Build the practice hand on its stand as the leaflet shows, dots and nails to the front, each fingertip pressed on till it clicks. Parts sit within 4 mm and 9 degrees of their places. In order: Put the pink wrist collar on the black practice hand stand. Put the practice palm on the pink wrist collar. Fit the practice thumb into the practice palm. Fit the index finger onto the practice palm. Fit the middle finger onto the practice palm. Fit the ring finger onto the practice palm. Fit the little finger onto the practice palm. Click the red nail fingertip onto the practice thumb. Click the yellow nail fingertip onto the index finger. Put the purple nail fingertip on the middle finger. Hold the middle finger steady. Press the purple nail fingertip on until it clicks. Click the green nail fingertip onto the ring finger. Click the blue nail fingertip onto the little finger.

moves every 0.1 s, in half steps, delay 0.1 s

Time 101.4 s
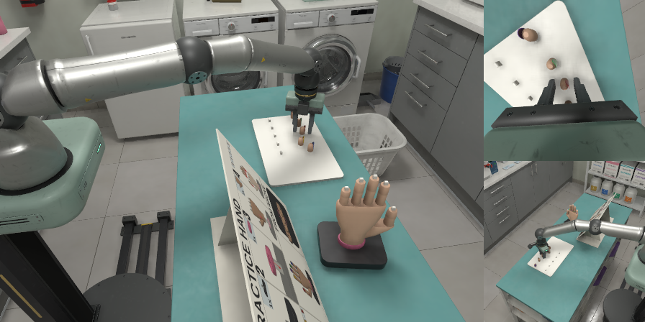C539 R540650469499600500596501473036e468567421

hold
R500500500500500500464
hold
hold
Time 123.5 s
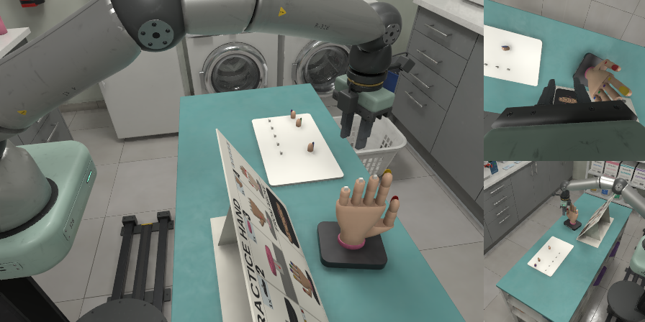C539 R552604392500600500548500412036e470526360

R484552570500464500500
R484556572502466500500
R482562570500466500500
R485568566500468498500
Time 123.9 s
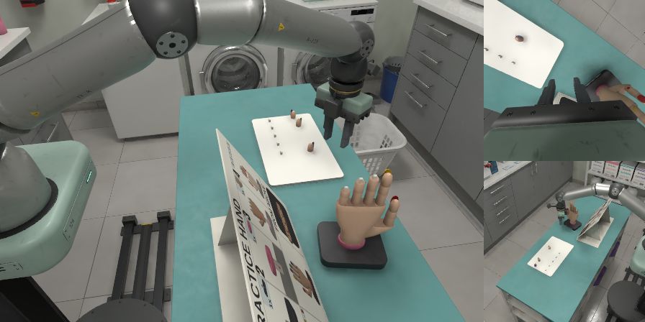C539 R549616408499600500570501429036e472531367

R483574562500470498500
R487578549500474500500
R493574533500482500500
R497554518500492500500
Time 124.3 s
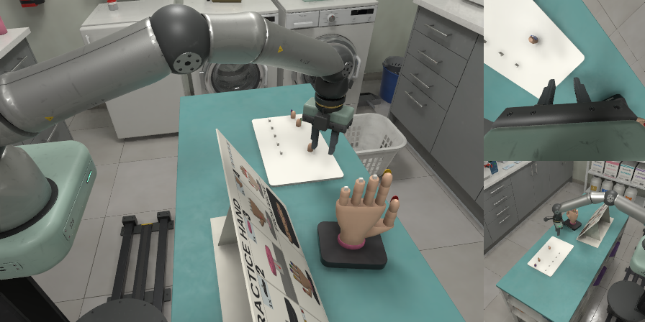C539 R545633420500600500584500446036e474540375

R499530506
R500512502
hold
hold
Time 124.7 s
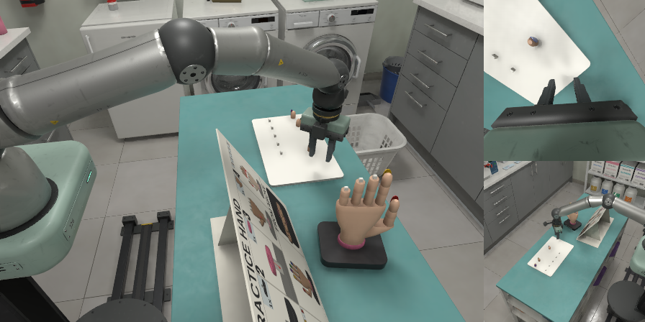C539 R545639422500600500585500448036e475546377

R500498500500498500500
hold
hold
B500501500
B500507500
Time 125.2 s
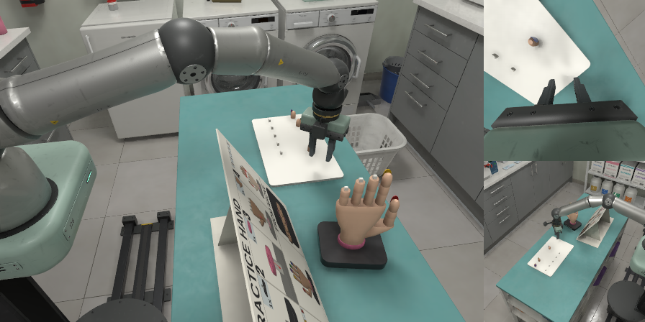C539 R545639422500600500586500448036e475546377

B500517500
R500502502 B499529500
B499540500
B500548500
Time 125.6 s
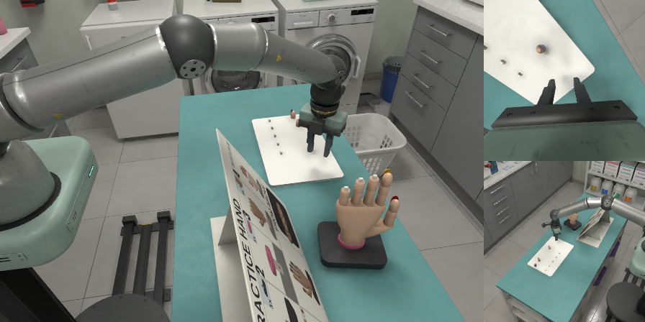C539 R544639428500600500586500448036e474546384

B499555500
B499560501
B500563501
B499563500
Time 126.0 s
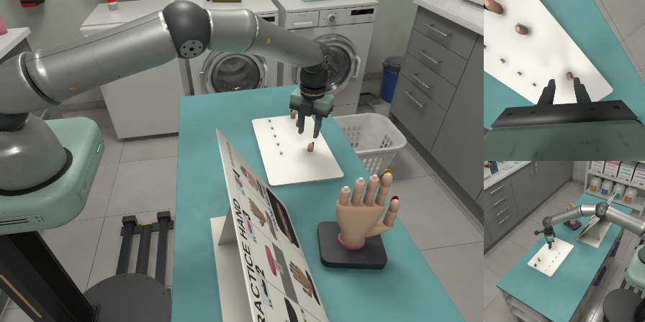C539 R541639452500600500586500448036e470546408

B499560500
B500556500
B500549500
B499541500
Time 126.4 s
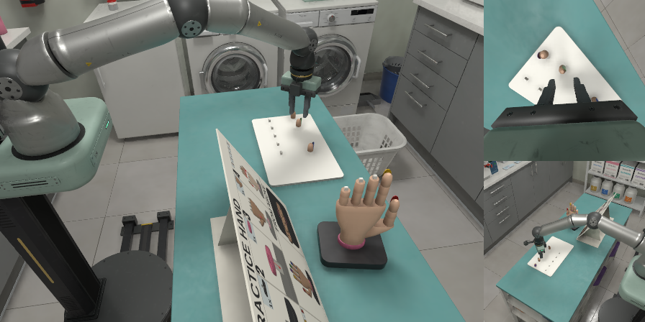C539 R537639480500600500586500448036e467546435

B499531500
B500519500
B500508500
hold
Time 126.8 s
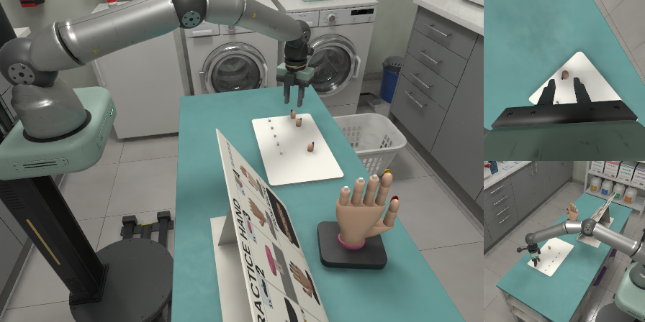C539 R535639494500600500586500448036e465546449

hold
hold
hold
R500504498500504500500
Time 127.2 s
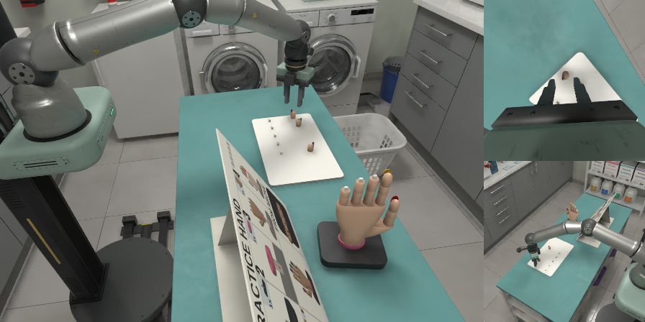C539 R535639494500600500586500448036e465546449

R503510496500506500500
R503520494500508500500
R503530492500510500500
R501536496500508500500
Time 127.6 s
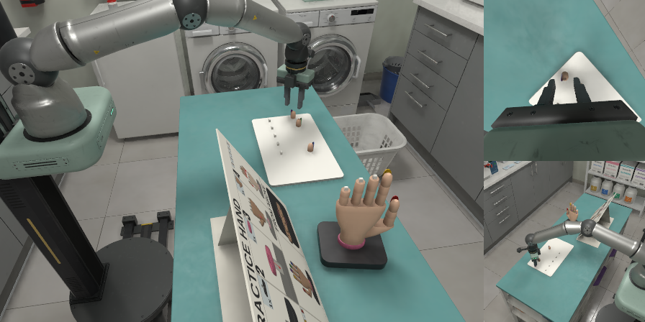C539 R535641493500600500583500445036e465547449

R500538500
R500530500
R500520498
R500510498
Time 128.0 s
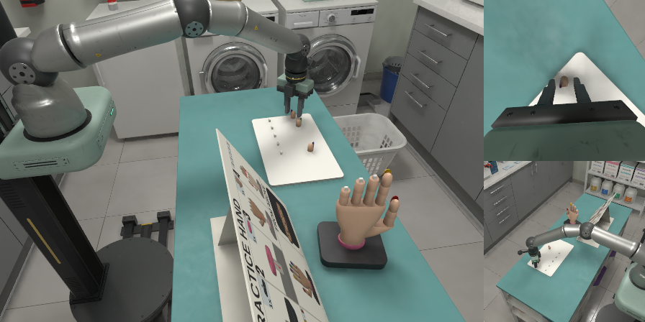C539 R535649493499600500581500442036e466552450

R500506500
hold
hold
R500500500500500500464
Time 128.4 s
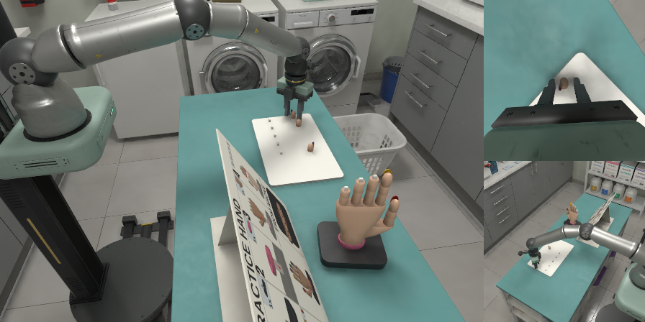C539 R535651493500600500581500442036e466553450

hold
hold
hold
R500498500
R500490500
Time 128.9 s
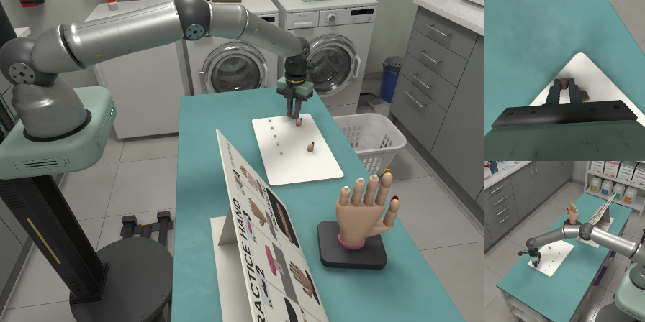C539 R535651493500600500581500442016e466553450

R502480500
R501462494500502500500
R502446486500504500500
R504434468500508500500
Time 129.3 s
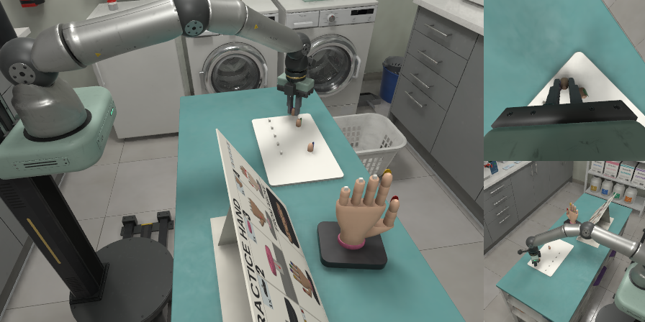C539 R536646492500600500581500441016e465550450

R507430450500514500500
R510432433502520500500
R511438423502524502500
R512448415500526502500
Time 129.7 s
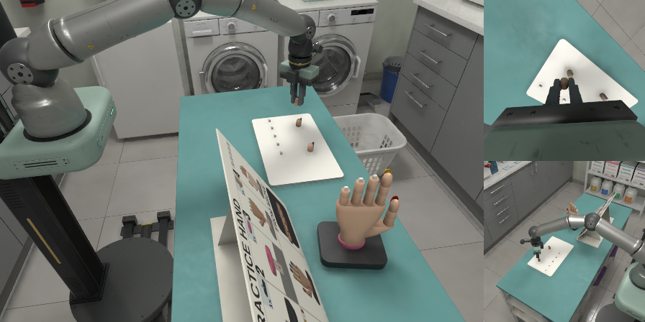C539 R537631482500600501575500433016e464537442

R511454411498526500500
R511458409500526500500
R513458407500526502500e491478446
R515460405500526502500
